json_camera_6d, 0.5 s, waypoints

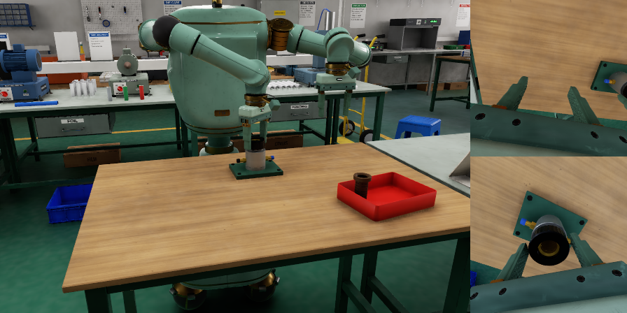R 64 -44 1181, 1 94 33, -63 27 -73, 72. L 310 -139 1183, 1 94 33, -99 6 -14, 70. Base. Camera 1243, -1 -94 -33
{"right": {"position": [0.064, -0.044, 1.181], "rotation": [0.777, 0.202, -0.597, -0.630, 0.266, -0.730], "gripper": 0.072}, "left": {"position": [0.310, -0.139, 1.183], "rotation": [0.151, 0.325, -0.934, -0.988, 0.063, -0.138], "gripper": 0.070}, "base": [0.000, 0.000, 0.000]}

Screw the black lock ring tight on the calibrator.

{"right": {"position": [0.064, -0.045, 1.182], "rotation": [0.773, 0.203, -0.601, -0.634, 0.258, -0.729], "gripper": 0.051}, "left": {"position": [0.310, -0.139, 1.183], "rotation": [0.151, 0.324, -0.934, -0.988, 0.062, -0.138], "gripper": 0.070}, "base": [0.000, 0.000, 0.000]}
